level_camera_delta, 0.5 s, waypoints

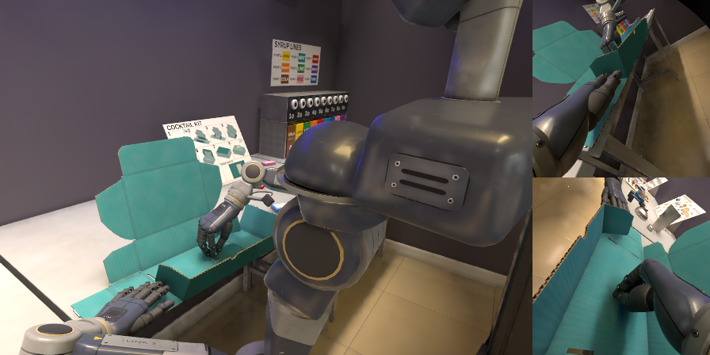R -115 472 775, -8 99 -7, -75 -11 -65, 0, tips 13 50 121, 21 47 124, 4 49 124, -13 51 122, -28 53 109. L -217 508 519, 8 91 40, -17 41 -90, 29, tips 56 -104 74, 27 -143 97, 5 -153 102, -18 -145 98, -40 -123 85. Base. Camera 1368, 1 31 95, 100 -4 0

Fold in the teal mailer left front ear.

R502515502501500498500t507525484i498485492m501491496r500501500l500500500 L498494546499510500501t500499500i500500501m499499498r500500499l500500500 B500500500
